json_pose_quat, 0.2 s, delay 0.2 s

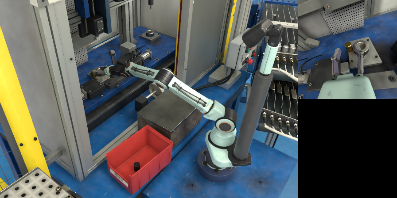R 509 -460 192, 66 -65 -36, -70 -71 0, 40. Camera 391 811 1017, -8 -77 -63, -99 10 0
{"arm": {"position": [0.509, -0.460, 0.192], "rotation": [0.214, 0.763, -0.314, 0.523], "gripper": 0.040}}

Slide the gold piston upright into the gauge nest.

{"arm": {"position": [0.524, -0.476, 0.180], "rotation": [0.213, 0.763, -0.314, 0.523]}}
